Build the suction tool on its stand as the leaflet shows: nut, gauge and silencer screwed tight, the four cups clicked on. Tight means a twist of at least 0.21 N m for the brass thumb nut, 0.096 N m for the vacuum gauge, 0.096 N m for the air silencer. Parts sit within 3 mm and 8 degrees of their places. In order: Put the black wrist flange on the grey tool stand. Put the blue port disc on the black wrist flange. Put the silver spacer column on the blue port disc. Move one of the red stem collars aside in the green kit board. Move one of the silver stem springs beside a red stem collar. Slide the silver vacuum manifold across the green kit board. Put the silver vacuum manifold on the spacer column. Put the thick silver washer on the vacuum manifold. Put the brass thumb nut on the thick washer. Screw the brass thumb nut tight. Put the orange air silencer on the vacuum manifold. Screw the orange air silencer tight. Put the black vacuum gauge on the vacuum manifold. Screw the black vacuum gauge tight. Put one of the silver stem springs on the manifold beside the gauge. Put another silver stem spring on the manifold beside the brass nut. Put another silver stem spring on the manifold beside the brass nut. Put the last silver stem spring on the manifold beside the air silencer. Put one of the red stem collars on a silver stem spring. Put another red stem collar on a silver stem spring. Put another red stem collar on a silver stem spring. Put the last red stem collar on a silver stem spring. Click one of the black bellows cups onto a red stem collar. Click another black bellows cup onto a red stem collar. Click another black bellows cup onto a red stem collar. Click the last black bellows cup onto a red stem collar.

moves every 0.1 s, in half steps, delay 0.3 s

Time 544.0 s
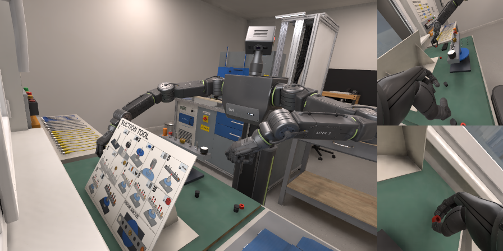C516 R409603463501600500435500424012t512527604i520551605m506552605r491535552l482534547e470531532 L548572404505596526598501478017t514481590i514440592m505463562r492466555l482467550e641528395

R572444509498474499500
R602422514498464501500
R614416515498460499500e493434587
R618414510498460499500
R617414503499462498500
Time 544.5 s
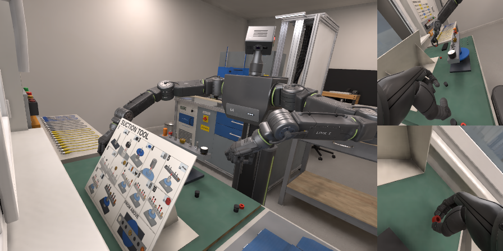C516 R413600463500600500439500421012t512527604i520551605m506552605r491535552l482534547e469527537 L547572404505596526598501478017t514481590i514440592m505463562r492466555l482467550e641528395

R618414495501464496500
R619414489501466496500
R627420491501466496500
R633428497501466496500
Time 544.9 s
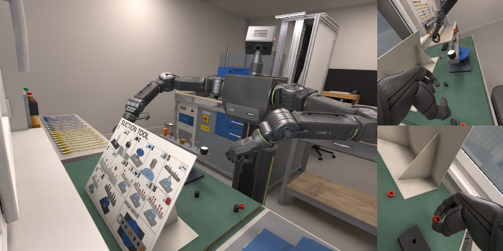C516 R431586465499600499457499410012t512527604i520551605m506552605r491535552l482534547e468517551 L548572404505596526598501478017t514481590i514440592m505463562r492466555l482467550e641528395

R635438506501464496500e507474527
R636448512502460499500e507476521
R636454517502458499500e507478521
R638460519500456500500e506482514
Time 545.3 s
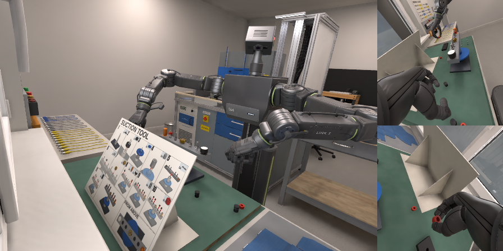C516 R451573463500600499475499403012t512527604i520551605m506552605r491535552l482534547e469511558 L547572404505596526598501478017t514481590i514440592m505463562r492466555l482467550e641528395

R633462520500458500500
R619470518501462498500
R585486515501472498500
R551504510
